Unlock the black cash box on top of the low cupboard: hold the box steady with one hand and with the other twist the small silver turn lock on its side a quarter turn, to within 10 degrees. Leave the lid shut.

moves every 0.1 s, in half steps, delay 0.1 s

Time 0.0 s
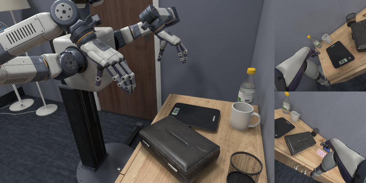C528 R477562381500600500591500459096t515488623i521606624m504606625r487607622l472604602e378541369 L532578470500600500409500541096t515512623i521394624m504394625r487393622l472396602e544543555

hold
Lm500502500
Li498500500m500519499r500511501l500502501
Li496500500m500544485r500542494l502524507
Li495500500m501555462r502564467l506554496
Lm502542456r503551448l507561468
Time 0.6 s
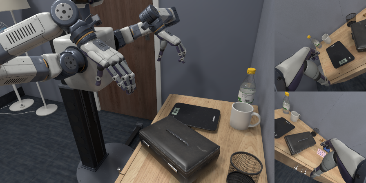C528 R477562381500600500591500459096t515488623i521606624m504606625r487607622l472604602e378541369 L532578470500600500409500541081t515512623i517394624m504438610r488437614l474422609e544543555

Li498500500m502518469r502524456l504538454
Lm501504487r501504479l502512463
Lm501501494l500500484
Rt500501500i500499500m500499500r500499500l500499500 Lt500499500i500501500m500500495r500499495l501500494
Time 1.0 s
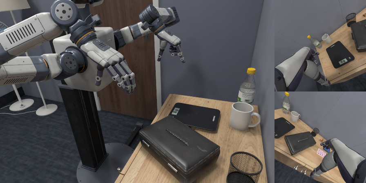C528 R477562381500600500591500459096t515488623i521606624m504606625r487607622l472604602e378541369 L532578470500600500409500541072t515512623i516395624m506456578r490461570l479461562e544543555

R506508500500498497500t500504501i500495501m500495500r500495500l500497502 L504504487499502501500t500489501i500511501
R515520498498494490500i500494501 L511510467497508503500t500486501i500512501
R525532493497490486500t500505501i500495501m500495500r500495500 L519518447497512503500t500485501i500515501
R532540492497488483500t500507501m500499500r500497500l500497502 L524524433496514504500t500487500i500514500
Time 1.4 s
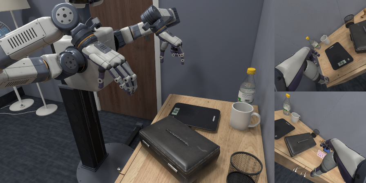C528 R480566380506600499592494462093t515492624i521599625m504601625r488601622l472602604e380548366 L534580464498600499411499545052t515499624i516408625m506456574r490460566l479461559e545545552

R535544494498486482500t500503500i500499500m500497500e555650458 L524526427494514503500t500487500i500513500
R538552497496484478500t500510502i500494501m500497500e578696469 L526530418493516505500t500487500i500512500
R541558494495482476500t500499500i500500499m500498500 L529534410492520506500t500488500i500512500
R541564491495482476500i500501500 L530538405492520506500t500490500i500512500
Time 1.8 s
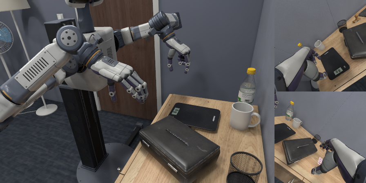C528 R488576379521598498594479473082t515500626i521595626m504598625r488600622l472599605e392582361 L539586447494600495417498556028t515483624i516424625m506456574r490460566l479461559e546550542

R537562493496484475500t500495499 L529538410490520505500t500491500i500512500
R531564496496484475500 L526540410490520505500t500491500i500510500e499532445
R530566495496482475500 L526544410492520506500t500491500i500505500
R527566495495484476500 L525544414492520506500t500496499i500505499
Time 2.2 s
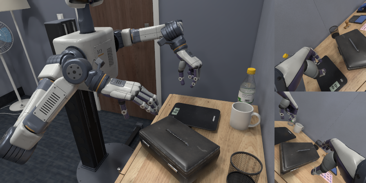C528 R496589378538592499592462486088t515495625i521598626m504598625r488600622l472599605e394608371 L545594428489599492426497567011t515472625i516437625m506456574r490460566l479461559e546557530

R524566495495484476500e444538546 L522548417490518505500t500499500i500501500
R515558498495486479500e401452510 L518546430492516503500t501492498i501509498m500500499r500500499
R508552500497488483500e393390483 L512544443493514502500t502478493i503521492m500500497r500500497l500499498
R504546501498490485500e418370476 L509540452494512503500t500498499i500502499m500501500r500500499l500499500
